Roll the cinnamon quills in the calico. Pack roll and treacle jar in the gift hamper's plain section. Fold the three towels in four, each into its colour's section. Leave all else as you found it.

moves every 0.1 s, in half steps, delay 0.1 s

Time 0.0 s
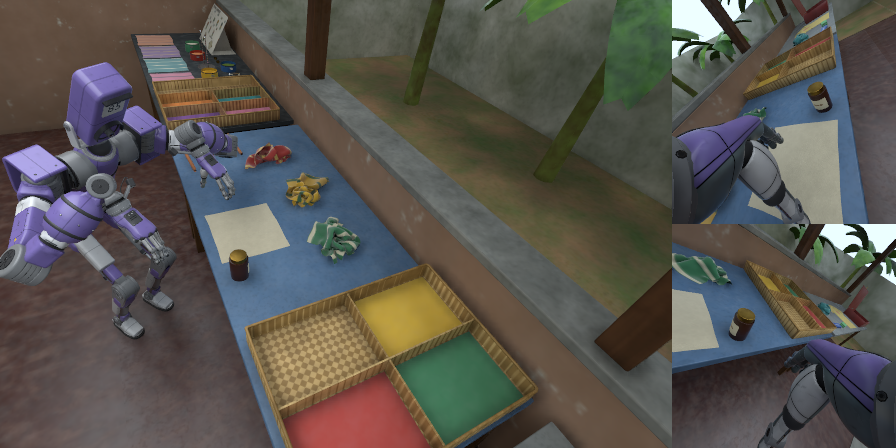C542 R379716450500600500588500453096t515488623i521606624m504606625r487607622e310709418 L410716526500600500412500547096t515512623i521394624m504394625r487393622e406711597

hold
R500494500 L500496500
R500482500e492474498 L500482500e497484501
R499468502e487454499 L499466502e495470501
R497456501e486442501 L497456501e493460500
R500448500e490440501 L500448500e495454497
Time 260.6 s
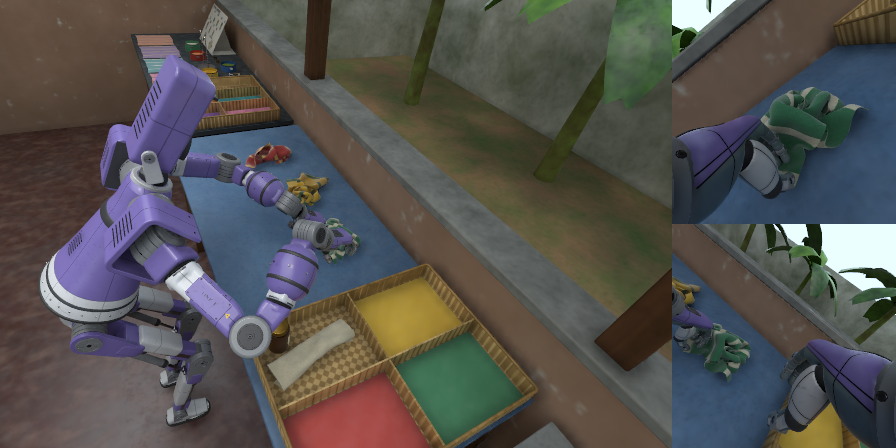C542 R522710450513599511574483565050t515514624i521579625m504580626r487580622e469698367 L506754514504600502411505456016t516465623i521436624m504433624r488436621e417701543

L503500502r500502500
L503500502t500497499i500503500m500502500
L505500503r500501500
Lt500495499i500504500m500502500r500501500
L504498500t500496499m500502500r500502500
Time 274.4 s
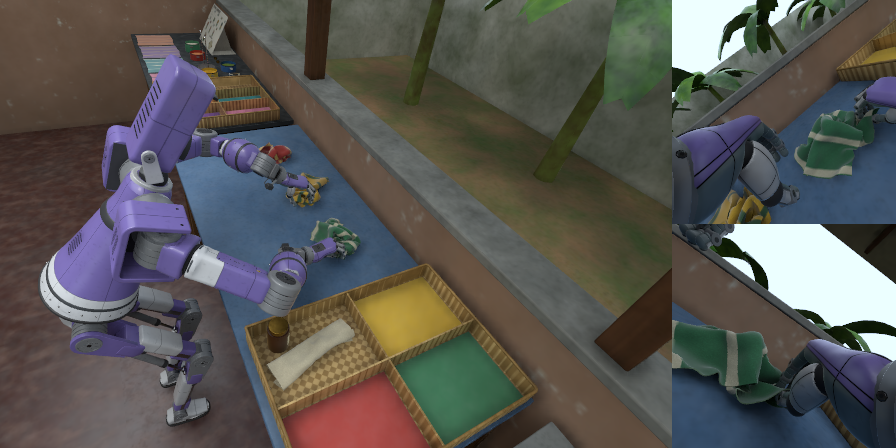C542 R527750489559574532565433535000t516543622i521557624m504558624r487554622e481696398 L491724531522597506406522476045t514483624i521423625m504423625r488423622e394689564

hold
hold
R497488498r500499500
R491476495m500498500
R489464491
R487462490t500507497
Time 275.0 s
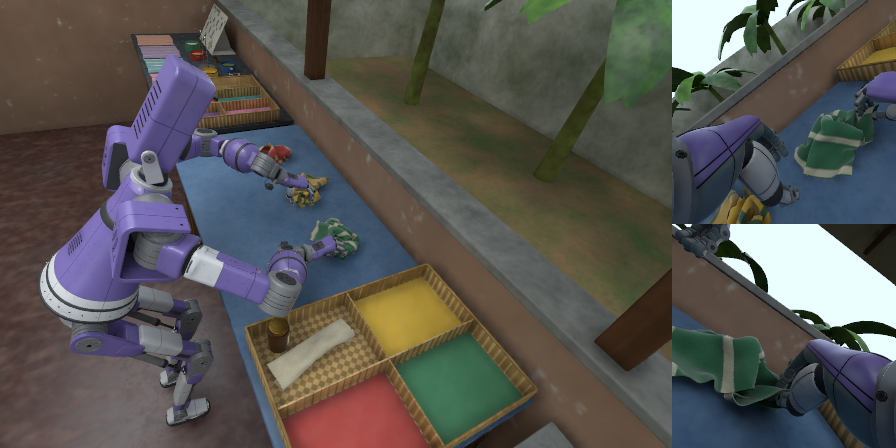C542 R525746488559574532565433535000t516542622i521557625m504557625r487553622e482694396 L491724531522597506406522476045t514483624i521423625m504423625r488423622e394689564

R489464491t500508497e505478484
R492474493m500498499e503480490
R495486497
R498494499
hold
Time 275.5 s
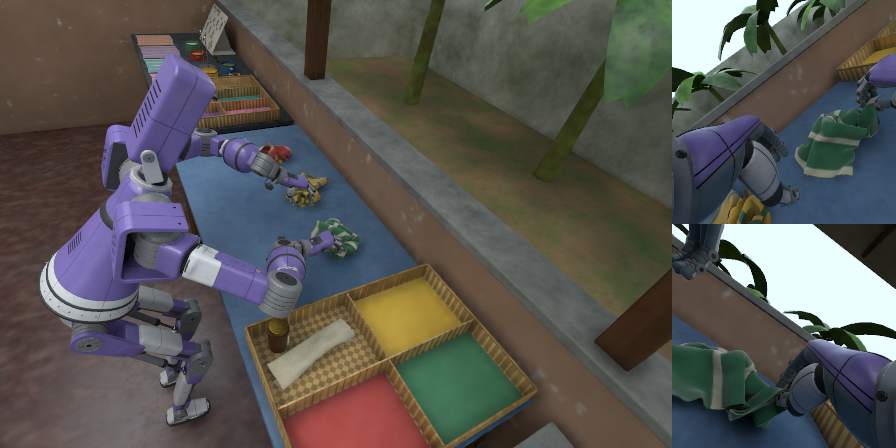C542 R523740487559574532565433535000t516542622i521557625m504557624r487553622e482691393 L491724531522597506406522476045t514483624i521423625m504423625r488423622e394689564

hold
hold
R497492498 L497498501497500501500
R492480498 L492494502493498500500
R488464497 L484490504487496499500
R481450496 L477488507482496499500
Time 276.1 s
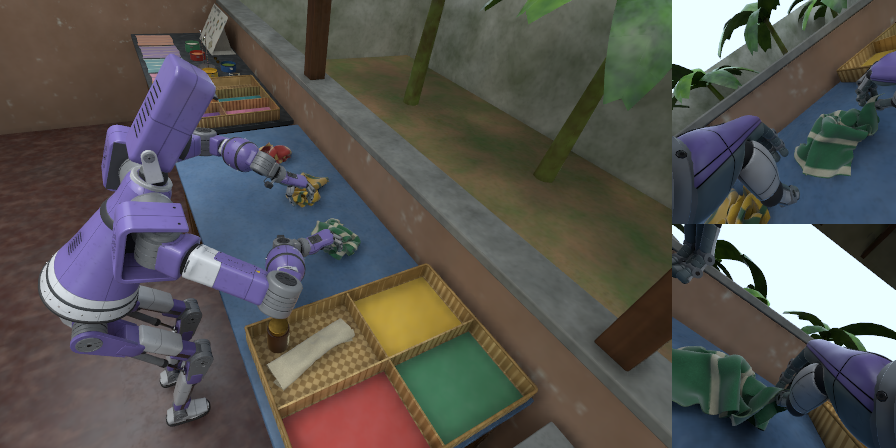C542 R522737487559574532565433535000t516542622i521557625m504557624r487553622e482690392 L490724531521598502406521474045t514483624i521423625m504423625r488423622e393689564

R478436494e505468484 L472484509478494499500
R476428493e506460485 L470484508476494498500
R474426494e505462484 L468484507474494497500
R475422492e502464485 L468482507473492498500
R475424492e501466487 L469484505474492497500
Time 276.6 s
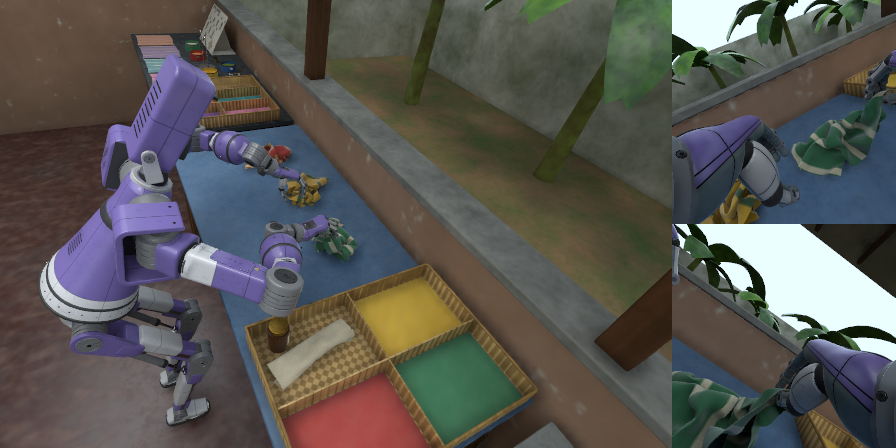C542 R516719485559574532565433535000t516542622i521557625m504557624r487553622e483682388 L482719532524596483408517465045t514483624i521423625m504423625r488423622e383687568

R477424491e501464491 L472488504475492495500
R478430494e502464489 L473490503476494493500
R480432495e501464494 L476490502477494491500
R478430494e500464496 L475492499476492490500
R477426496e500460496 L473492498476492490500
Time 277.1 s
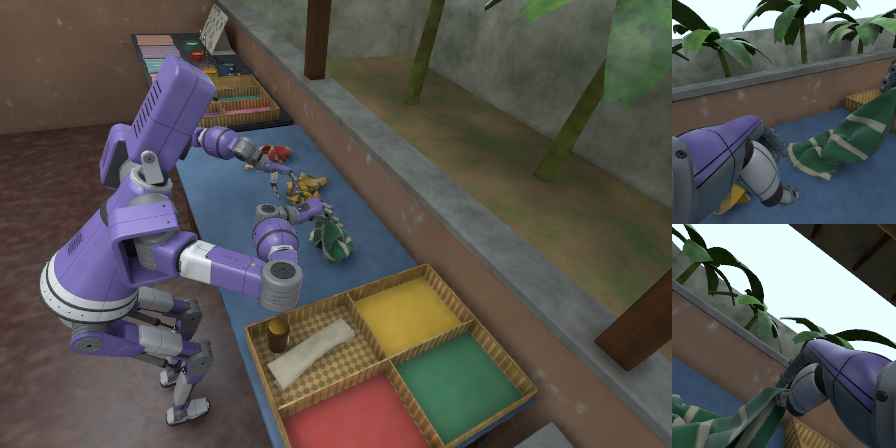C542 R509698483559574532565433535000t516542622i521557625m504557624r487553622e484670385 L474716532533587463412513454045t514483624i521423625m504423625r488423622e368686570

R477424496499500502500 L473490498474492489500
R476422493 L472492500472492488500
R476420493499500502500 L473494498472490488500
R476418493e496452500 L473494498472490488500
R478422494e494450499 L473494498472492488500
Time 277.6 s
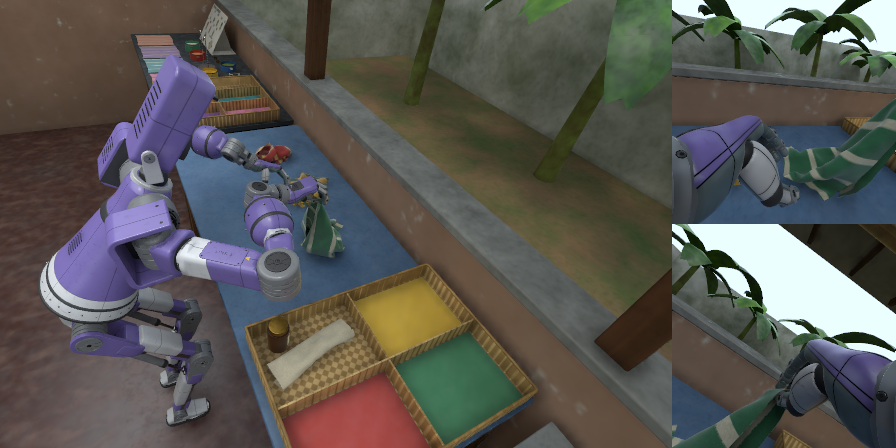C542 R503677481558575532566434536000t516542622i521556625m504557624r487553622e483659385 L468713531545571446418509444045t514483624i521423625m504423625r488423622e355683570

R478426494499500502500e493454500 L476494498472492488500
R479430497e494460503 L477496496474492489500
R481430496499500502500e492458502 L479494497476492490500
R483440497 L482496499480492491500
R484446495 L483498497482494492500
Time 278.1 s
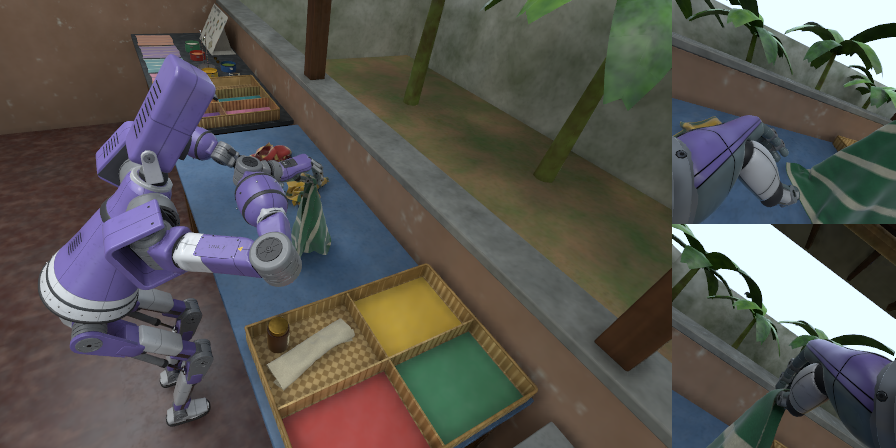C542 R498660480557576531567435536000t516542622i521556625m504557624r487553622e481650385 L462711530555554436422504437045t514483624i521423625m504423625r488423622e347681569

R487456495 L486498496483494493500
R490464497499500502500 L488498497485496494500
R494474499 L491500499490498497500
R496484500 L496500500494498499500
hold
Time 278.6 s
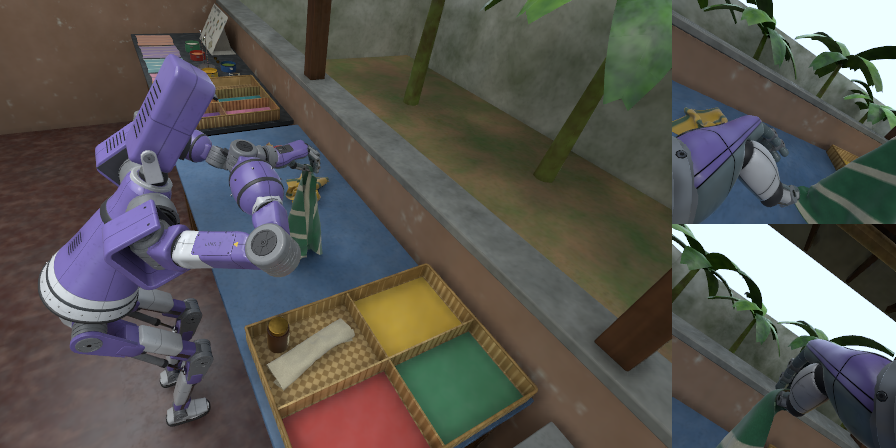C542 R495650479556577531567436537000t516542622i521556625m504557624r487553622e480644386 L459710529560543432425500434045t514483624i521423625m504423625r488423622e342679568

hold
L500500500
hold
hold
hold
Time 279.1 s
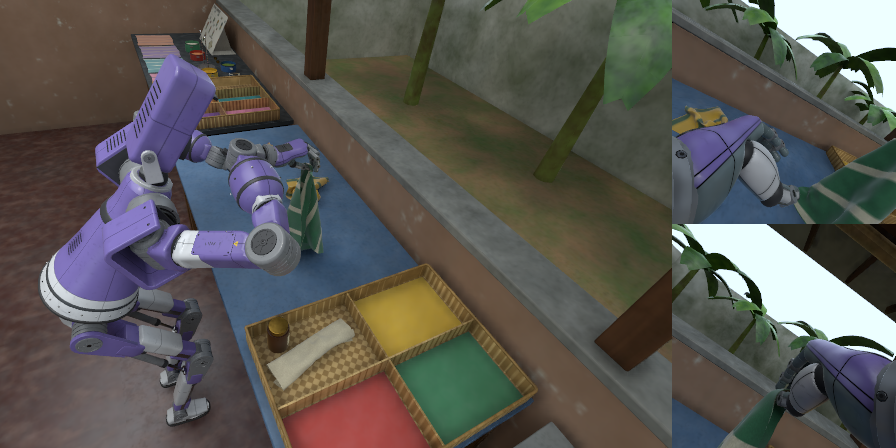C542 R495650479556577531567436537000t516542622i521556625m504557624r487553622e480644386 L459710529560543432425500434045t514483624i521423625m504423625r488423622e342679568

hold
hold
hold
hold
hold
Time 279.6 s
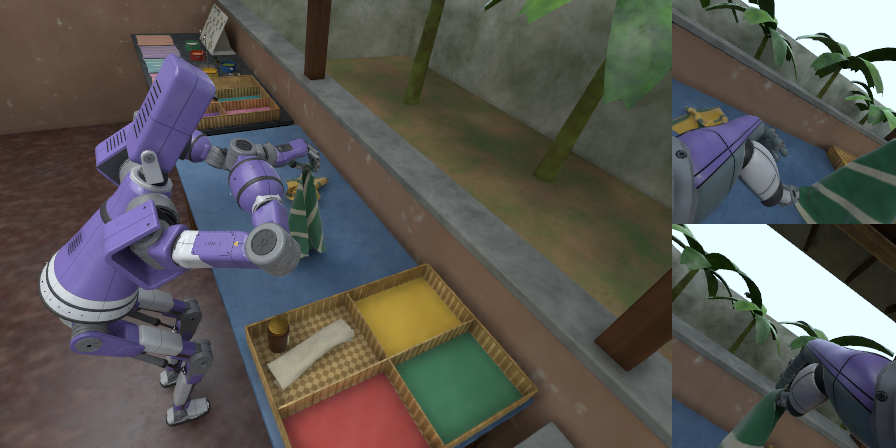C542 R495650479556577531567436537000t516542622i521556625m504557624r487553622e480644386 L459710529560543432425500434045t514483624i521423625m504423625r488423622e342679568

hold
hold
hold
hold
hold
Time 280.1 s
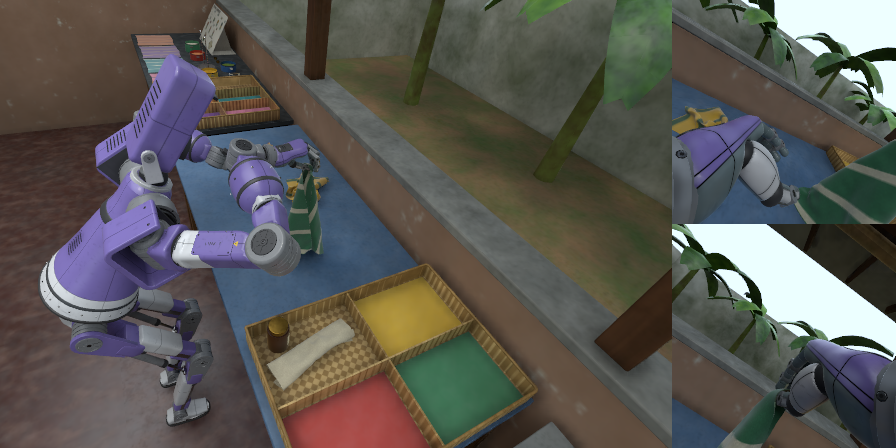C542 R495650479556577531567436537000t516542622i521556625m504557624r487553622e480644386 L459710529560543432425500434045t514483624i521423625m504423625r488423622e342679568

hold
hold
hold
hold
hold
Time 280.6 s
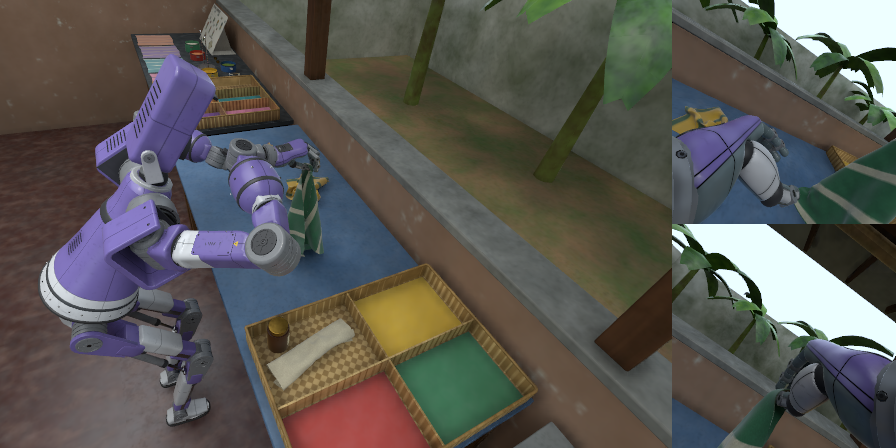C542 R495650479556577531567436537000t516542622i521556625m504557624r487553622e480644386 L459710529560543432425500434045t514483624i521423625m504423625r488423622e342679568

hold
hold
hold
hold
hold
